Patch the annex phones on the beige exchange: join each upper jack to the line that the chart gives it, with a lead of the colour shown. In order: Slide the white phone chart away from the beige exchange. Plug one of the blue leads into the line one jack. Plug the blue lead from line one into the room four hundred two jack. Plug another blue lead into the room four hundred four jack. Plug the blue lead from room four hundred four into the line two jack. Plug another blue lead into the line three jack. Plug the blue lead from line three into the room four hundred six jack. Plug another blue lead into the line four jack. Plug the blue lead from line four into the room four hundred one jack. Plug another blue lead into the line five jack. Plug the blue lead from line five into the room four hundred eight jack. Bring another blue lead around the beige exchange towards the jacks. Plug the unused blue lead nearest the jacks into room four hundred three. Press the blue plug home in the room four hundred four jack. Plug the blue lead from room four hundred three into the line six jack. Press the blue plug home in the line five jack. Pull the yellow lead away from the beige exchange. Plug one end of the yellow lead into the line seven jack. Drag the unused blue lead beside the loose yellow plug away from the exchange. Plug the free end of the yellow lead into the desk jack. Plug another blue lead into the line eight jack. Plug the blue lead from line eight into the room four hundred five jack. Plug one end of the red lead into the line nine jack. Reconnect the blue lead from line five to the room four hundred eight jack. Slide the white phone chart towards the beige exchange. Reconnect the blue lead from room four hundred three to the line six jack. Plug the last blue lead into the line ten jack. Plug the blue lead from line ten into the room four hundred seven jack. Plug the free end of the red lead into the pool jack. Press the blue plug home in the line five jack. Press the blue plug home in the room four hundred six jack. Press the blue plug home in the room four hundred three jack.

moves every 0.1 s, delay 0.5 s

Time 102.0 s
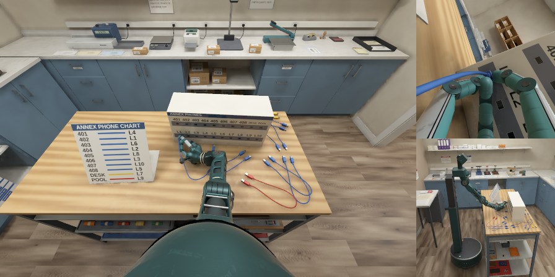C551 R465671387432492573561438550008t500494653i517510655m510494633e508632298 E500550

R500501501
R499501499
R499501497
hold
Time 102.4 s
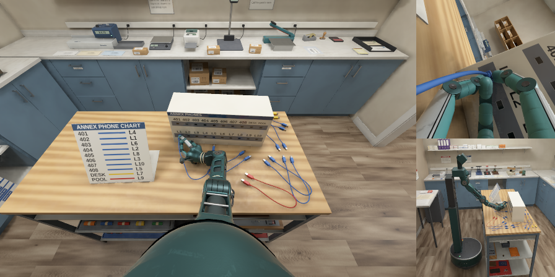C551 R465671388432492573561438550008t500494653i517510655m510494633e508631300 E500550

R500501497
hold
hold
hold
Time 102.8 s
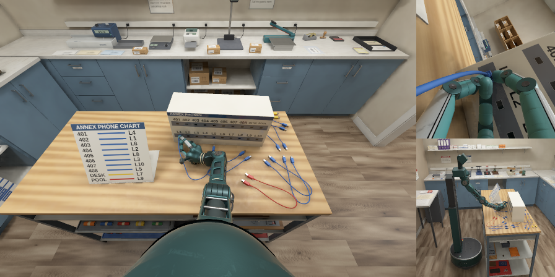C551 R465671386432492573561438549008t500494653i517510655m510494633e508633296 E500550

R500501499
R500501500
hold
hold
Rt500489500i495497497
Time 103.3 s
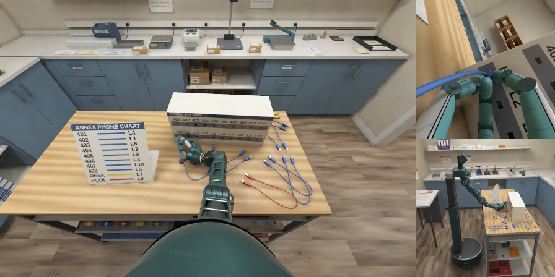C551 R465671386433492573561438549008t500494653i517510655m510494633e508634294 E500550

Rt500489498i511506500
Rt500489498i510506500
Rt500490499i511506500
Rt500497501i503502499
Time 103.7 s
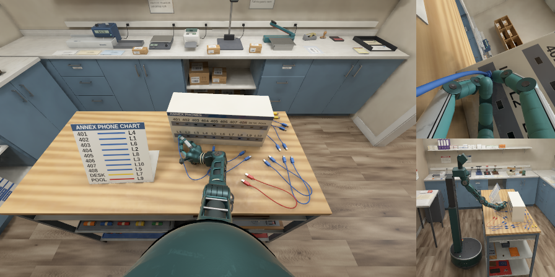C551 R465671387433492573561438549008t500494653i517510655m510494633e508634295 E500550

Rt500501502i498499499
Ri497498499
Rt500502501
Rt500501500
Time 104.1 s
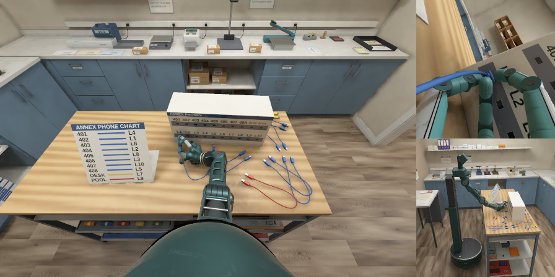C551 R465671386433492573561438549020t500483651i523513654m510494634e508634295 E500550

hold
Ri499500499
hold
R500500499
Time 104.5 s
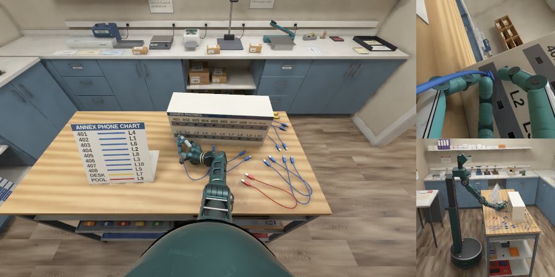C551 R465671386433492573561438550023t500481652i525514653m510494634e508634295 E500550

R503500497
R507500494
R513500490
R517499487
R519495484
R517491483
R511492489
R504496496
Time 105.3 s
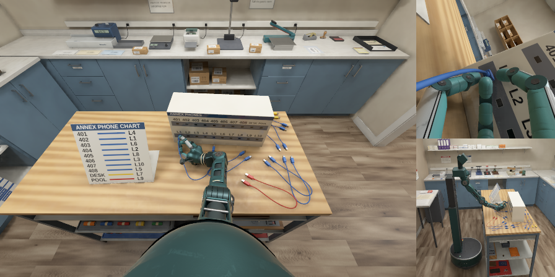C551 R466671385433492573561438550021t500482652i524514652m510494634e509635293 E500550

hold
hold
hold
hold
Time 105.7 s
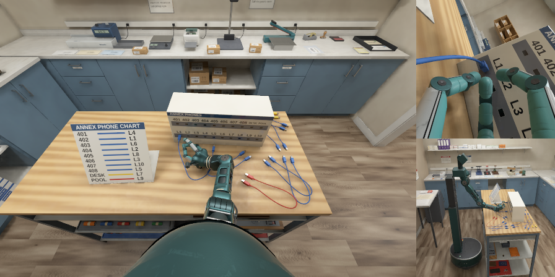C551 R473670379433492574561438550021t500482652i524514652m510494634e511641285 E500550

R502498498501500497500
R504496496501499493500
R507494494500499488500
R508493493500499485500
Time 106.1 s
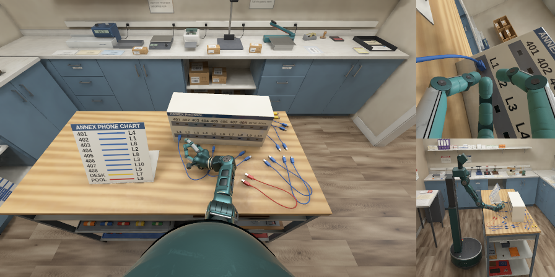C551 R474669378433492574561438549021t500482652i524514652m510494634e511641283 E500550

R509492493500500483500
R509493494500500483500
R509493496500499483500
R509494496500499483500
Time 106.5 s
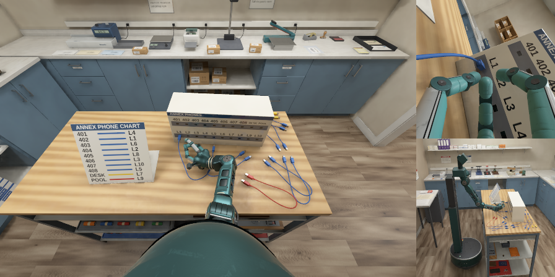C551 R475668378432494573558435549021t500482652i524514652m510494634e511642282 E500550

R509495496500499483500
R509496496500499483500
R509496497500499484500
R509496498500500484500
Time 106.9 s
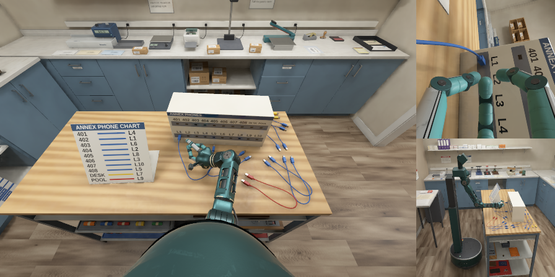C551 R479665375432510573542424549021t500482652i524514652m510494634e510644277 E500550

R509497499500500483500
R510497499500499483500
R510498498500499483500
R509499498500499483500
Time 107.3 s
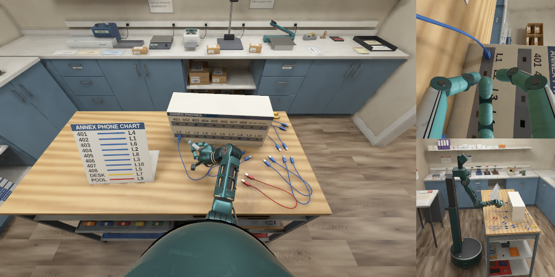C551 R483664373435526572521416549021t500482652i524514652m510494634e510645277 E500550

R509499499501499483500
R509499499500499483500
R508500499500500483500
R508500500500500483500
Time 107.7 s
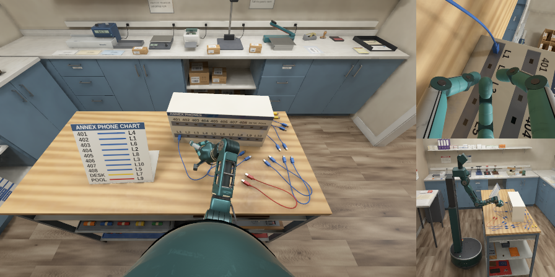C551 R487663373443540571500413549021t500482652i524514652m510494634e509644278 E500550

R508501501500499483500
R509502501500499483500
R509504501500500483500
R509504501500500483500
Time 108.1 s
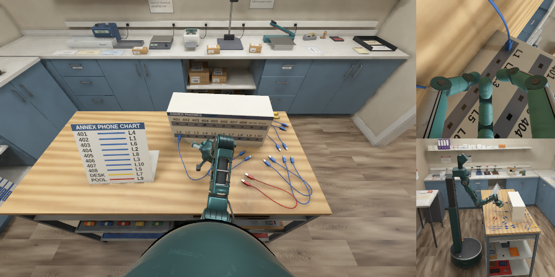C551 R491663372453552571478415548021t500482652i524514652m510494634e507644279 E500550

R509505502500499483500
R508505503501499483500
R508506503501500483500
R509507502500500483500
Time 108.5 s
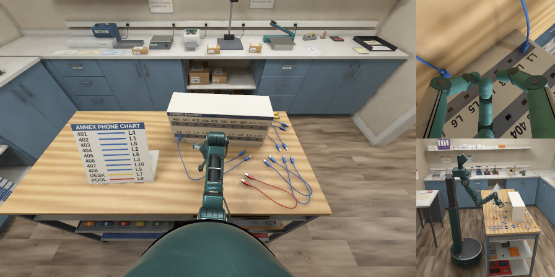C551 R495664372466562571458423547021t500482652i524514652m510494634e504643280 E500550

R509508503500499483500
R509508504500499483500
R508509504500500483500
R507509504500500484500
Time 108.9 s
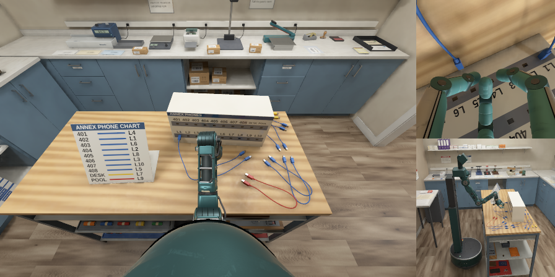C551 R499666373481568571440435546021t500482652i524514652m510494634e501643280 E500550

R506507503500500487500
R504504502500500492500
R502502501501500496500
hold
